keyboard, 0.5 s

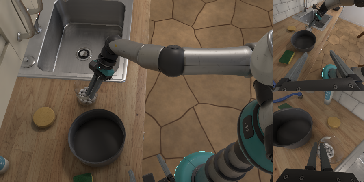R -172 926 497, -44 76 -47, -73 0 69, 9. L 34 768 180, -19 66 73, 87 -23 43, 80. Camera 1922, 1 87 48, 100 -1 0

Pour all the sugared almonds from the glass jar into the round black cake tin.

R> d1 r27 s2 x9
